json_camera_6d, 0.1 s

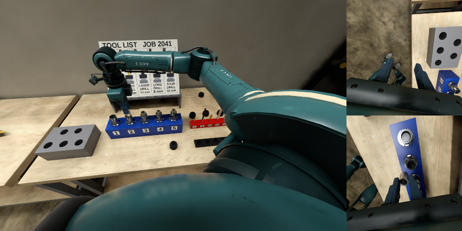R -205 -28 508, 1 70 71, -10 -71 70, 21. L -502 127 277, 0 70 72, 17 -70 69, 50. Base. Head -40 46. Camera 1339, 0 -70 -72
{"right": {"position": [-0.205, -0.028, 0.508], "rotation": [-0.995, 0.077, -0.068, -0.103, -0.708, 0.698], "gripper": 0.021}, "left": {"position": [-0.502, 0.127, 0.277], "rotation": [-0.985, -0.124, 0.118, 0.171, -0.705, 0.688], "gripper": 0.050}, "base": [0.000, 0.000, 0.000], "head": [-0.700, 0.798]}

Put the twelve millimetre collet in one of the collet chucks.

{"right": {"position": [-0.249, -0.033, 0.513], "rotation": [-0.994, 0.075, -0.074, -0.105, -0.711, 0.695], "gripper": 0.000}, "left": {"position": [-0.502, 0.127, 0.277], "rotation": [-0.985, -0.125, 0.117, 0.171, -0.706, 0.687], "gripper": 0.050}, "base": [0.000, 0.000, 0.000], "head": [-0.699, 0.798]}
